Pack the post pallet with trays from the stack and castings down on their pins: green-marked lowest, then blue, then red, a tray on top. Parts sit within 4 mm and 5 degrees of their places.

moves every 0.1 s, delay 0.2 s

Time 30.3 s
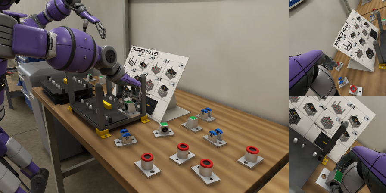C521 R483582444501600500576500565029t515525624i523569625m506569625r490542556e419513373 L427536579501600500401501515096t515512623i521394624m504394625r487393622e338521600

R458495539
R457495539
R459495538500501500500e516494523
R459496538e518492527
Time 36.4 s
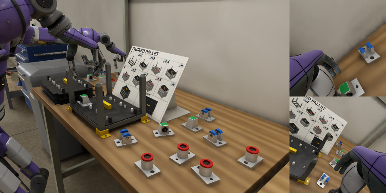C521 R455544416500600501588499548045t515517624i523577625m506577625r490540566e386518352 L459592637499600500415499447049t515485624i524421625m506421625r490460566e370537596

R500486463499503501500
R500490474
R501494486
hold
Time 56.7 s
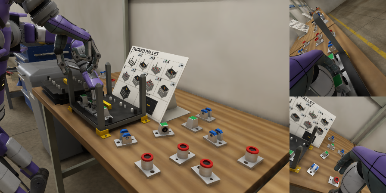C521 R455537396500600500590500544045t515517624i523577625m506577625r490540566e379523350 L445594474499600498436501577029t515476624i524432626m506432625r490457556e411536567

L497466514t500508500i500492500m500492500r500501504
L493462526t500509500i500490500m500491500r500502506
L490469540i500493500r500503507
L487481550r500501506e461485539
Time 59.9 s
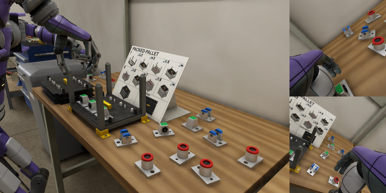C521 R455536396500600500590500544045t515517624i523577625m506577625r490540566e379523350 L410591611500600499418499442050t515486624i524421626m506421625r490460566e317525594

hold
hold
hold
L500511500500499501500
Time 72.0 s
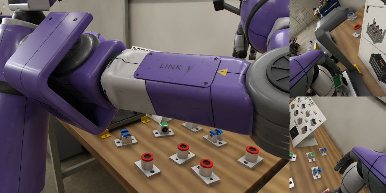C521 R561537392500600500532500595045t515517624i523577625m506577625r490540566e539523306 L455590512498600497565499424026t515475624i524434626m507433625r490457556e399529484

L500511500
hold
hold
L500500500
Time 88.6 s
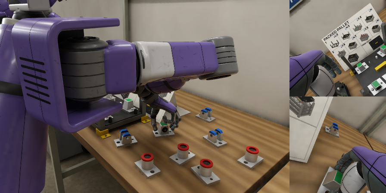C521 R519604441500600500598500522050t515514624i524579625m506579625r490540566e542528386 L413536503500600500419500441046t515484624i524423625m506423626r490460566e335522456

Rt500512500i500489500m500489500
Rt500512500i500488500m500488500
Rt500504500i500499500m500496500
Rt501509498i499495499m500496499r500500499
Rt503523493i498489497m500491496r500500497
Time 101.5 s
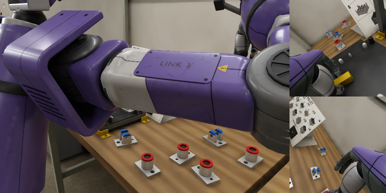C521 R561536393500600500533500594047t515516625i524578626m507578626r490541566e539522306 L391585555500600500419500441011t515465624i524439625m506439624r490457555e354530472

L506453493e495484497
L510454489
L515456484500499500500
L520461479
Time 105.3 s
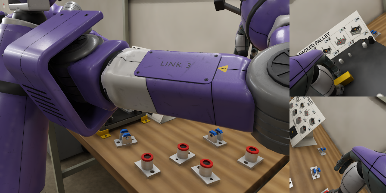C521 R561536393500600500533500594047t515516625i524578626m507578626r490541566e539522306 L456553484503600501422503438011t515465624i523439625m506439625r490457555e361516476

L500511500
L500506499
hold
L500499500
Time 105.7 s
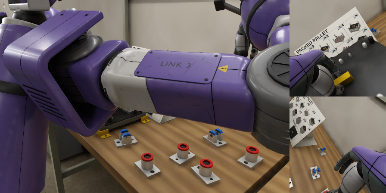C521 R561536393500600500533500594047t515516625i524578626m507578626r490541566e539522306 L456558484503600501422503438011t515465624i523439625m506439625r490457555e360518475

hold
L500501500
L500509500t500485495i499509497
L500521500500499500500
L500534500
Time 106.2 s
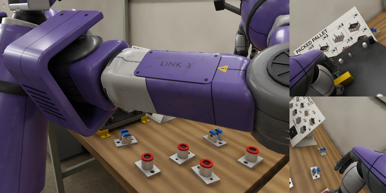C521 R561536393500600500533500594047t515516625i524578626m507578626r490541566e539522306 L456558484503600501422503438011t515465624i523439625m506439625r490457555e360518476

L500544500
L500548500
L500546500e502514501
L500534499
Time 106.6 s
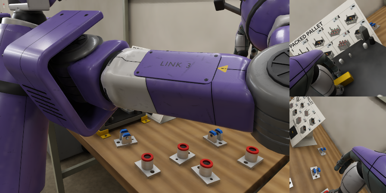C521 R561536393500600500533500594047t515516625i524578626m507578626r490541566e539522306 L457572484503600501422503437011t515465624i523439625m506439625r490457555e360523476

L500518499
L500506500
hold
R500500500
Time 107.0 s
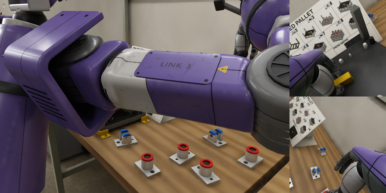C521 R561536393500600500533500594047t515516625i524578626m507578626r490541566e539522306 L457586484503600501422503437011t514465624i523440625m506439625r490457555e361528476

hold
R500501502t500498500i500502500m500502500 Lt501488496i499506498m500506497
R501510515500502501500t500497500i500503500 Lt500496499i500502499m500502499
R503520530501505502500 Lt500501500i500499500m500499500
R504529541501508503500 L500499500t500502500i500499500m500499500
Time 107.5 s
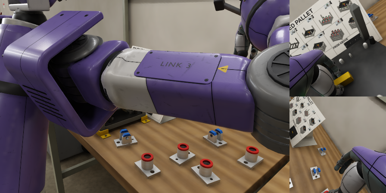C521 R561537394500600500534500594048t515515625i524579626m507579626r490541566e539522306 L457586484503600501422503437011t514466624i523439625m506439625r490457555e361528476

R504532546502509504500e514492526 L500497500t500502500i500498500m500498500
R504534548502510504500e514490531 L498488500t500502500i500498500m500498500e500496499
R505533548503510503500 L495477502t500506500i500494500m500495500r500501502e493491497
R505533547503509503500 L486466506499501500500t500507500m500495500r500501505
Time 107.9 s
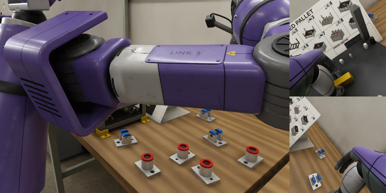C521 R563549411494600501543501590052t515513625i524581626m507580626r490541566e544520315 L456585484503600501422503437016t514468624i523437625m506437625r490457555e361528476

R504532548503509503500 L477456510m500495500r500501506
R504533548503510503500 L468457513499501501500t501503500i500498500r500501505
R504534549503510502500 L463459515r500501505
R504533548503509502500 L460462517500501501500r500501504
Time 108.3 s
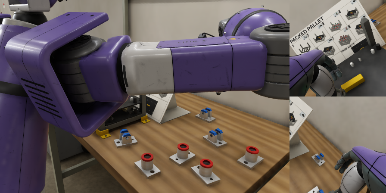C521 R564562431490599505555501584052t515513625i524581626m507580626r490541566e549517330 L450570487503600501422503438028t514475624i523432625m506431625r490458561e355523473

R504533548504509502500 L459463517500502501500r500501503
R504534548504510503500 L458463518t500501500r500500502
R504534548504510502500e496511549 L459464517499501502500r500500501
R505532546503509502500 L461465517499501502500
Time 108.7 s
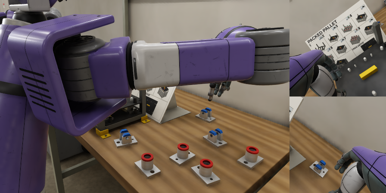C521 R566576451487599511565501576052t515513625i524581626m507580626r490541566e552519349 L433554494502600501420502439029t515475624i523431625m506430625r490460565e342522463

R504530545503509502500 L462466516
R503526535503508501500 L469474513499501501500
R503518526503506500500 L478480509
R503509514 L488489505
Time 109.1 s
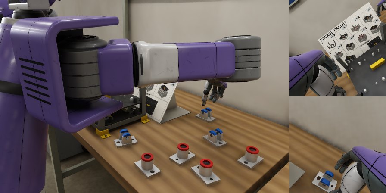C521 R567589470484597516574501567052t515513625i524581626m507580626r490541566e549525370 L417540501501600500420501440030t515476624i523431625m506430625r490460566e336522456

R501503506
hold
hold
R501512501
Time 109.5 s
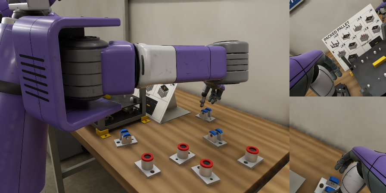C521 R568593475485597518577500564052t515513625i524581626m507580626r490541566e546528377 L412536503500600499419500441030t515476624i523431625m506430625r490460566e335521455

R502524501501501501500
R502528501
R502523500
R500516500e498505504
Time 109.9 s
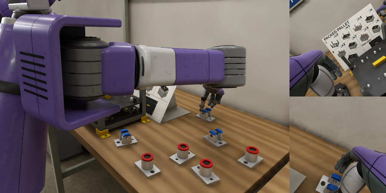C521 R568599475484597519577500564052t515513625i524581626m507580626r490541566e546531378 L412536503500600499419500441030t515476624i523431625m506430625r490460566e335521456

R499511500
R500505500
hold
hold
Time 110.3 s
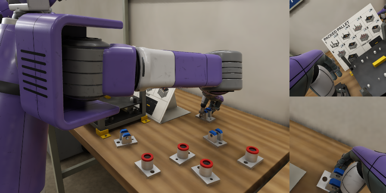C521 R568605475484597519577500564052t515513625i524581626m507580626r490541566e545534380 L412536503500600499419500441030t515476624i523431625m506430625r490460566e335522456

hold
Rt500504500i500497500m499497500
Rt500509500i500492500m499491500
Rt500513500i500488500m500487500
Rt500504499i500498499m500498499
Rt501516496i499493498m500493497r500500498
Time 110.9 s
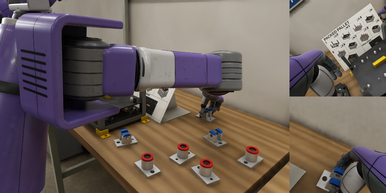C521 R568605475484597519577500563046t515516625i524578626m506577626r490541566e545535380 L412536503500600499419500441030t515476624i523431625m506430625r490460566e335522456

Rt503531490i499487496m499486494r500500497
Rt504539485i498481495m499480492
Rt504537486i498481495r500500497
R499498500t504537485i498479494m499479492r500500497
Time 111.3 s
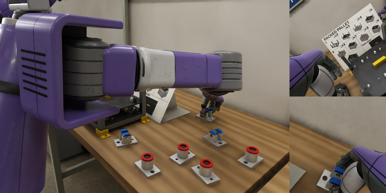C521 R568605475484597519577500563035t515523624i523573625m506573625r490541564e545535380 L412536503500600499419500441030t515476624i523431625m506430625r490460566e335522456

R496489498
R491479493i498480495r500500497
R479473485t504538485
R467474475
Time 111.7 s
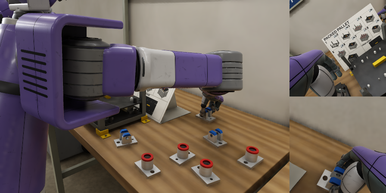C521 R567604475484597519577500563034t515523624i523572625m505572625r490541561e545534379 L412536503500600499419500441030t515476624i523431625m506430625r490460566e335522456

R459476470r500501498e510484468
R456481468e508487471
R455485469e505491476
R453486469t503537485m501481493r500501499e504494479
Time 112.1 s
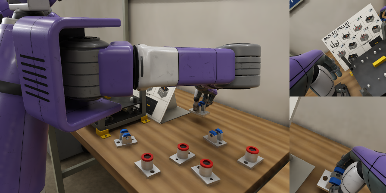C521 R556593466485597520577499563034t515523624i523572625m505572625r490541558e549528368 L412536503500600499419500441030t515476624i523431625m506430625r490460566e335522456

R452484471e502493485
R451488472e501496492
R450486476e499495500
R448487479499501500500t504536486i498481495r499501499e499495509
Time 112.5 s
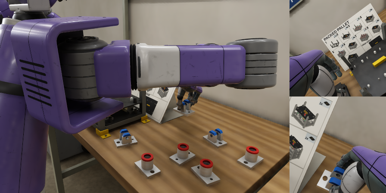C521 R537587453485597520577499563034t515523624i523572625m506572625r490542557e551525359 L412536503500600499419500441030t515476624i523431625m506430625r490460566e335522456

R445486485e498494520
R445487491e494494533
R443485498e489492545
R445487505t504535487i499482495e484492552
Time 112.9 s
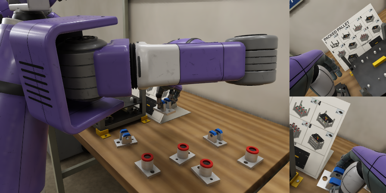C521 R516582445485597520578499562034t514523624i523572625m507572625r489543556e551523361 L412536502500600499419500441030t515476624i523431625m506430625r490460566e335522456

R445486512e477492558
R447487517m498481493e472493557
R448488521t504534487e466494556
R450488525i497483495e462494551
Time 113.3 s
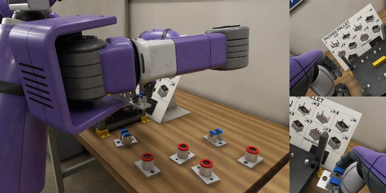C521 R493576446485597520578499562034t514523624i524572625m507572625r489543556e544520382 L412536503500600499419500441030t515476624i523431625m506430625r490460566e335522456

R451490528t504534488m500482494e459495547
R452490530e456495542
R453492532t504535487i499482495m500481493e456497537
R454493533501501501500e455498532
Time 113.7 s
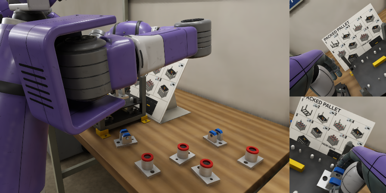C521 R472571456485597519578500562034t514523624i523572625m506572625r489543556e529517404 L412536503500600500419500441030t515476624i523431625m506430625r490460566e335522456

R456500532e455502528
R461506528e459505522
R472515520e470511515
R485518511t505534487i498483495m499482493e484517508
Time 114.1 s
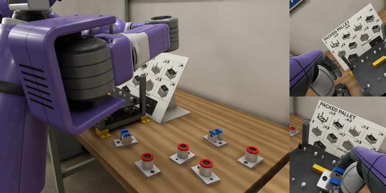C521 R453569469485597519579500561034t514523624i524572625m507572625r489543556e510517418 L412536503500600499419500441030t515476624i523431625m506430625r490460566e335522456

R496514504e495515503
R500506501
hold
hold
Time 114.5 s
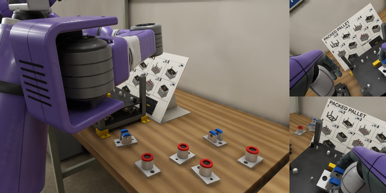C521 R445575475485597519579500562034t515523624i524572625m506572625r489543556e501522422 L412536503500600499419500441030t515476624i523431625m506430625r490460566e335522456

R500506499501500500500
R500511498e501514500
R500514498e501519500
R500513499e501518499
